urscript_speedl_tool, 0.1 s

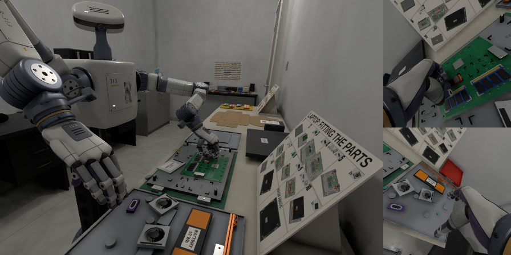R -182 230 319, 0 100 0, 94 0 -34, 96, tips 15 -12 123, 21 106 124, 4 106 125, -13 107 122, -28 104 102. L 85 369 738, 5 100 -2, -94 5 34, 0, tips 17 -36 107, 18 -58 109, 6 -43 75, -10 -40 66, -22 -39 60. Base. Camera 380, 1 30 95, 100 -3 0

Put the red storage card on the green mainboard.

speedl(in_tool([0.000, 0.000, 0.000, 0.00, 0.00, 0.00]), a=5) # right
rq_move(0) # right
set_thumb([0.000, 0.000, 0.000]) # right
set_index([0.000, 0.000, 0.000]) # right
set_middle([0.000, 0.000, 0.000]) # right
set_ring([0.000, 0.000, 0.000]) # right
set_little([0.000, 0.000, 0.000]) # right
speedl(in_tool([-0.071, -0.022, -0.071, -0.01, 0.00, 0.04]), a=5) # left
rq_move(239) # left
set_thumb([0.000, 0.004, -0.010]) # left
set_index([0.000, 0.000, 0.000]) # left
set_middle([0.000, 0.000, 0.000]) # left
set_ring([0.000, 0.000, 0.000]) # left
set_little([0.000, 0.000, 0.000]) # left
set_base([0.000, 0.000, 0.00])
